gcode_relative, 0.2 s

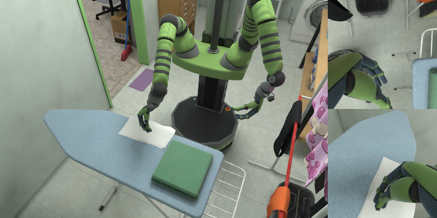R 793 -84 959, 25 30 -92, 7 -95 -29, 0, tips 16 39 145, 24 48 145, 5 46 145. L 575 313 1058, 41 -78 -47, 22 -42 88, 54, tips 15 -6 146, 23 -75 144, 6 -75 144. Camera 1446 379 1969, -59 -33 -73, -44 89 -5

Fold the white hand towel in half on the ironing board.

T1 G91 G1 X5.0 Y-35.1 Z-8.8
T1 M100 (middle) 1.0 -0.6 -0.9
T2 G91 G1 X0.0 Y0.0 Z0.0 A0.0 B0.0 C0.0 S53.7
